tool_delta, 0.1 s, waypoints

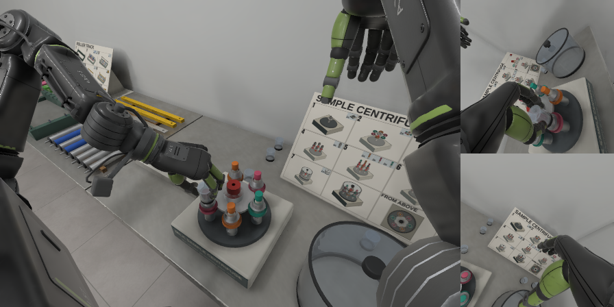R 169 128 328, 0 100 0, 67 0 74, 96, tips 15 -12 123, 21 106 124, 4 106 125, -13 107 122, -28 104 102. L -67 359 321, 20 96 18, -98 18 12, 22, tips 15 -29 123, 25 -65 126, 6 -68 126, -10 -43 56, -22 -42 51. Base. Camera 550, -2 62 78, 100 3 0

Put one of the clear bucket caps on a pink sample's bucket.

R500500500 L499501502500502500485t503468486i497515495m499521491r500500500l500500500 B500500500
